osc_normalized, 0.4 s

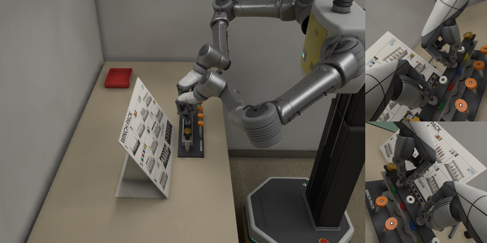R 598 -21 127, 0 0 -100, 86 50 0, 0, tips 19 53 131, 27 57 136, 5 44 129, -12 47 60. L 597 92 136, 1 0 -100, -87 49 -1, 0, tips 19 -51 132, 27 -58 136, 6 -46 131, -11 -45 63. Base. Camera 582 1278 988, 3 -80 -59, -100 -3 0

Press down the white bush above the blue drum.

[0.001, 0.001, 0.056, 0.000, 0.000, 0.000, 1.00, 0.000, 0.000, 0.000, 0.000, 0.000, 0.000, 0.000, 0.000, 0.000, 0.000, 0.000, 0.000, 0.000, 0.000, 0.000, 0.000, 0.000, 0.000, 1.00, -0.001, 0.026, 0.013, 0.001, -0.013, 0.005, 0.001, -0.011, 0.005, 0.000, 0.000, 0.000, 0.000, 0.000, 0.000]
